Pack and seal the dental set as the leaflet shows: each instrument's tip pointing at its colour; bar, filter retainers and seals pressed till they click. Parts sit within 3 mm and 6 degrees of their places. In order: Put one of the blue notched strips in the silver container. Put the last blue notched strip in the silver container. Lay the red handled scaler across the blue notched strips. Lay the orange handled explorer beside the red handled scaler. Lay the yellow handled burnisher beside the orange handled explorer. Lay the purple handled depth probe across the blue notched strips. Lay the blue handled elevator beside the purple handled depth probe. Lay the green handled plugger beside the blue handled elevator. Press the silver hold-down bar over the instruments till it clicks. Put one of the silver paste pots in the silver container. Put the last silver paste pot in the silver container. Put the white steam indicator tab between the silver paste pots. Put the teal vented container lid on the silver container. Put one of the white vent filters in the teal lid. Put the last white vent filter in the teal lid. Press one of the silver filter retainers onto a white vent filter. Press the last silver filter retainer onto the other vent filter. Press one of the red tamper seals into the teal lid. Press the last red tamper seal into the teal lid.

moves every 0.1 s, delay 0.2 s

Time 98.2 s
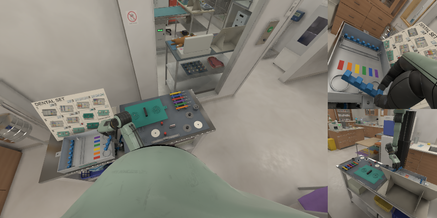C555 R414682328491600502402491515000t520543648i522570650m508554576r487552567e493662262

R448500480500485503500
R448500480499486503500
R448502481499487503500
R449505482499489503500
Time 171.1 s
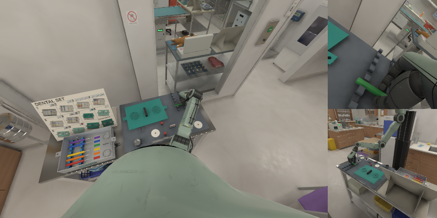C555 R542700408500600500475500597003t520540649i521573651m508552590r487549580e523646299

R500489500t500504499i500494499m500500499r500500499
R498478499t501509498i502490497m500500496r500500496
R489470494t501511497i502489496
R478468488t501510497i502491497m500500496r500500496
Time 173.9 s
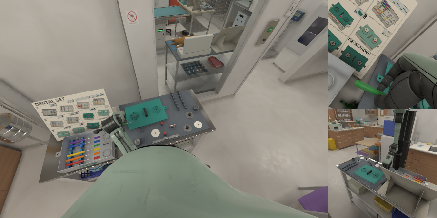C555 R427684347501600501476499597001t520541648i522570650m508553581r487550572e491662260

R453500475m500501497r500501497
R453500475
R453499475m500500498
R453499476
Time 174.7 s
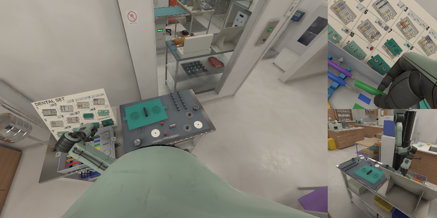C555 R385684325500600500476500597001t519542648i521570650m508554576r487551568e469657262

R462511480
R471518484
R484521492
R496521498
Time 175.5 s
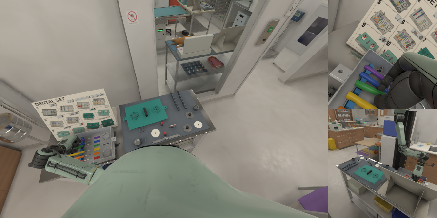C555 R361695312500600500475500597001t519542648i521570650m508554576r487551568e454650260

R501500500499505502500
R501501500499509504500
R500501500500507503500
R500503499
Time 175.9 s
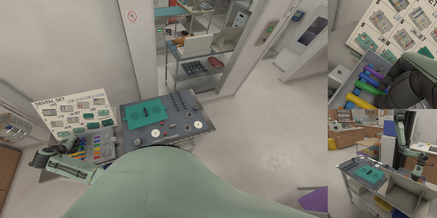C555 R361695312499600499479500598001t519542648i521570650m508554576r487551568e454650261

R500504499
R501506500
R501505500
R500504500
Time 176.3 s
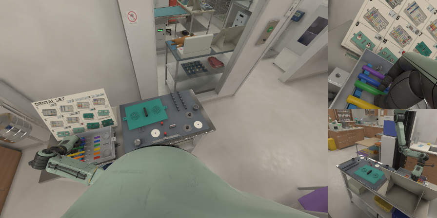C555 R361696312496600500485500599001t519542648i521570650m508554576r487551568e454650260

R500503500
R500501500
hold
hold
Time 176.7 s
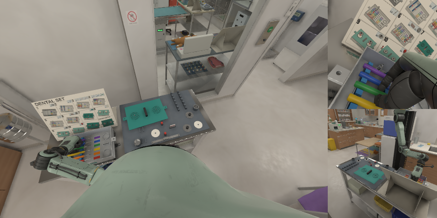C555 R361698312496600500485500599000t519542648i521570650m508554576r487551568e454650260

Rt501505499i501495499
Rt500501500i500499500
Rt500499500i500501500
hold
Rt500498500i500501500
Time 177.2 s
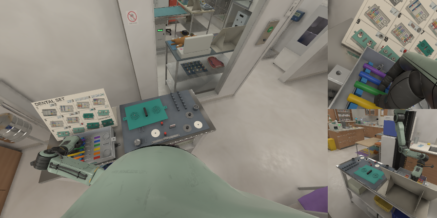C555 R361698312496600500485500599001t519542649i521571651m508554576r487551568e455650260

R500500500t500497500i500502500
Rt500495500i499503500
Rt500495500i499504499
Rt500495501i499504500
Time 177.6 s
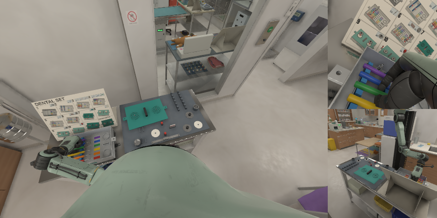C555 R361698312496600500485500599001t519542648i522571650m508554576r487551568e454650260

Rt500494501i499505500
R500500500
R500499500t500494501i499505501
R500493500t500494501
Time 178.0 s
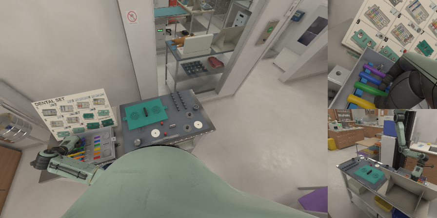C555 R361698312496600500485500599003t519540648i521572649m508554576r487551568e454650260

R500483500
R507475502500501500500t500499501i500500501m500500501r500500501
R518472506500504500500t500503500i500498500m500500502r500498505
R532478512500507500500m500499508r500497508
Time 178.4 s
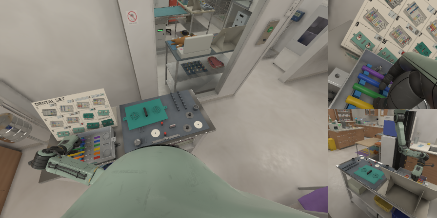C555 R361694312496600500485500599011t519535648i521577650m508554576r487551568e454650260

R543489517500510500500m500499506r500497508
R549496519500512500500i500499500m500499509r500499506
R550499519500513500500m500500506r500500504
R550501519500514500500m500500506
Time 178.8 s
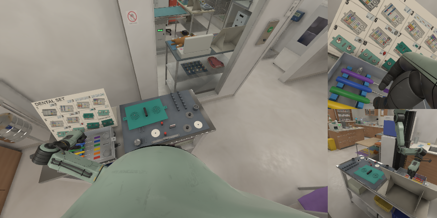C555 R374685317495600500494500600007t519537649i521575650m508553582r487548575e461653261

R551501519500515500500
R551501519500515499500
R551501519500515499500
R551501519501515500500
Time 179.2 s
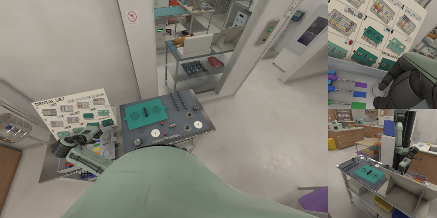C555 R393685324494600501512500599007t519538649i521575651m508552588r487548579e472658261

R550500519501516500500
R550500519501516499500
R551501519501516499500
R551501519501517500500
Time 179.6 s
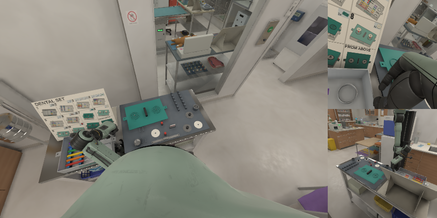C555 R418685334493600503537500593007t519538649i521575651m508552589r487548579e482660260

R551500518501517500500
R550500518501516499500
R550501519501516499500
R551500519501516499500
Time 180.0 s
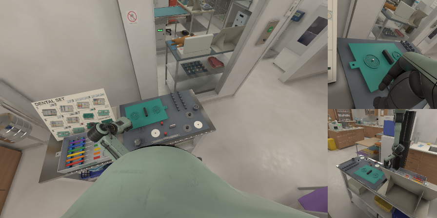C555 R440685342493600505559500581007t519538649i521575651m508552589r487548579e489662259

R551500517501516499500
R552500511501516499500
R553500503501515499500
R552500493501515499500
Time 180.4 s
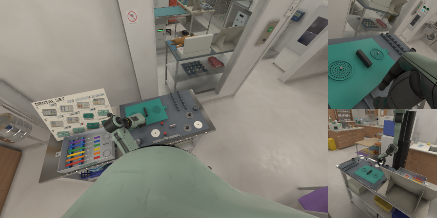C555 R462685350495600507576499565007t519538649i521575651m508552589r487548579e493662260

R549500483501514499500
R547501475501514499500
R545501471501514499500
R542504470501512499500
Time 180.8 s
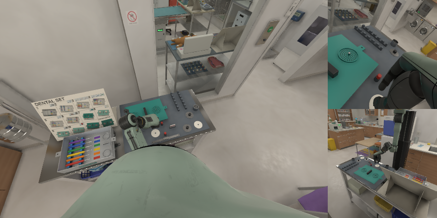C555 R485685347496599509589499546007t519538649i521575651m508552589r487548579e498663254

R538511471500511499500
R528517478500508499500
R516522488
R506520495
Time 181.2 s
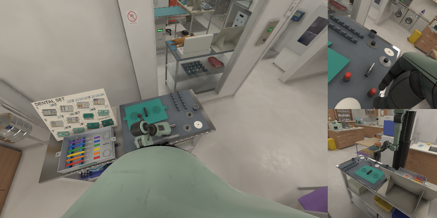C555 R501686336497599511595499531007t519538649i521575651m508552589r487548579e505663241

R501510498500501499500
hold
hold
hold
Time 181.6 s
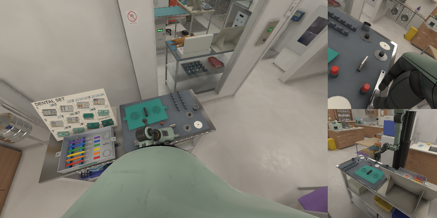C555 R508694331499599511597498526007t519538649i521575651m508552589r487548579e507663235

R500501501t501497500i500503499
Rt500493500i499506499
R500501501t500490500i499510500
R500503501t500489500i499511500
R501508500t500489500i499511500
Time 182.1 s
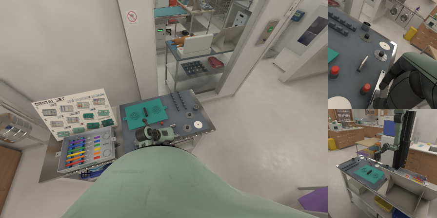C555 R507694332499599511597498526010t520535649i521577650m508553589r487548579e507663235

R501512500t500491500i499509500
R500512500
R499510499
R499505500
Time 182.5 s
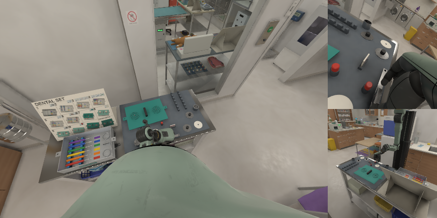C555 R508698332499599511597498526030t519522649i519590650m508553589r487548579e507663235

hold
hold
R500502500499500499500t500504500i500496500
Rt501508500i501493500
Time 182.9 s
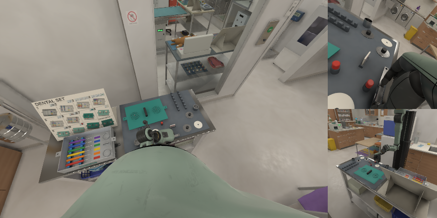C555 R507700332499599511597498526033t519521648i519593650m508553589r487548579e507663234

Rt501511500i501490500
Rt501504500i501497500
Rt501513498i501488498m500500498r500500498
Rt502523494i503477494m500499496r500500496
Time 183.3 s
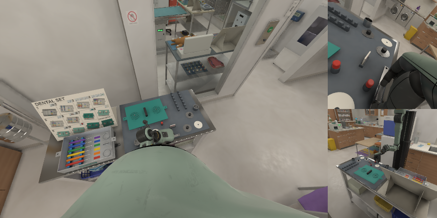C555 R507700332499599510597498526025t519525649i520586650m508553589r487548579e507663235

Rt503533491i505469490
R500502500t503528491m500500496r500500496
R500496500t503531491i505469490m500500496r500500497
R500485500m500500496r500500497
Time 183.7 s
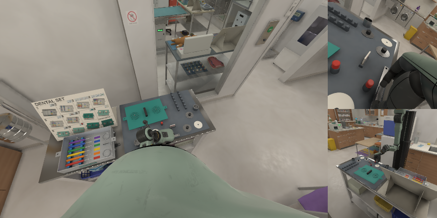C555 R508700332499599510597498525018t520530648i521583650m508552586r487548576e507663234

R496472503m500500496r500501497
R490462508500498500500i504470490m500500496r500501497
R479465517500494500500t503528492i503472491m500500496r500501497
R467478526500490500500t503526493i503474492r500501497
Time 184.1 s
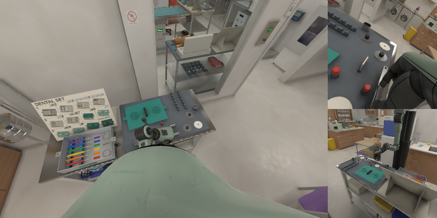C555 R506691332499599511597498526018t519530648i521582650m508552581r487549572e506663236

R459489531500487500500t503524493i503476492m500501498
R457496532500486500500t503523493i504477493r500501498
R454499527500485500500t502523494m500502499r499502499
R451500520500484501500m500501499
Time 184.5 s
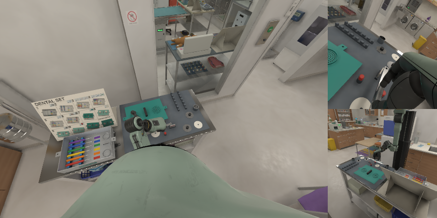C555 R491683344498599510591497541018t520530648i520582650m508553577r487550568e501663250

R448500510500483501500t502525493i503475493
R447499499501483501500
R448499490501483501500
R449500483500482501500
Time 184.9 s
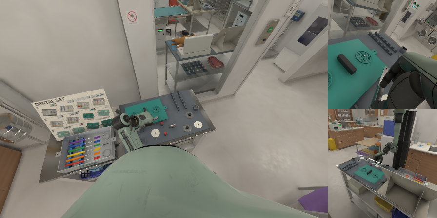C555 R469683351496600509578497562019t520530648i520582650m508554576r486552567e495662258

R449500480500482501500t502524493i504477493
R450500480500482502500t502523494i504478493
R450501480499482502500
R450501479499482501500
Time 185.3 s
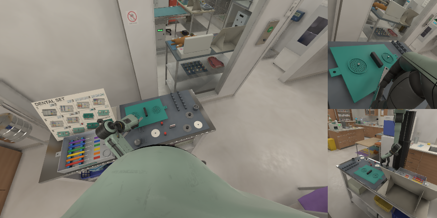C555 R446682344494599509559496580019t520530648i520582650m508554576r486552567e492662258

R450500479500482501500
R450500479500482501500t502525493i503476493
R449500480499482501500
R450500480499482501500
